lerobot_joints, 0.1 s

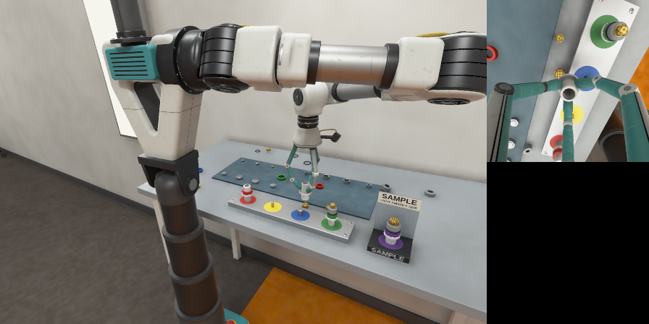R joints 66 81 -87 131 -106 77 68, 282 -282 102, -2 0 -100, -96 28 2, 19, tips 0 -15 199, 15 9 199, -13 8 198. Torso joints 506. Base. Camera -466 -507 561, 78 47 -42, 48 -87 -8
{"j1.pos": 65.8, "j2.pos": 81.4, "j3.pos": -86.9, "j4.pos": 131.5, "j5.pos": -105.7, "j6.pos": 77.4, "j7.pos": 68.0, "grip.pos": 11, "thumb_x.pos": 0.0, "thumb_y.pos": -15.1, "thumb_z.pos": 198.6, "index_x.pos": 14.8, "index_y.pos": 8.8, "index_z.pos": 198.9, "middle_x.pos": -13.5, "middle_y.pos": 8.0, "middle_z.pos": 198.4, "t1.pos": 505.8, "forward.pos": 0.0, "left.pos": 0.0, "turn_left.pos": 0.0}

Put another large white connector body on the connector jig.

{"j1.pos": 63.4, "j2.pos": 84.3, "j3.pos": -88.2, "j4.pos": 136.1, "j5.pos": -108.7, "j6.pos": 75.7, "j7.pos": 69.7, "grip.pos": 2, "thumb_x.pos": 0.0, "thumb_y.pos": -5.1, "thumb_z.pos": 195.3, "index_x.pos": -2.2, "index_y.pos": -2.2, "index_z.pos": 191.9, "middle_x.pos": 2.5, "middle_y.pos": 1.0, "middle_z.pos": 192.4, "t1.pos": 505.8, "forward.pos": 0.0, "left.pos": 0.0, "turn_left.pos": 0.0}
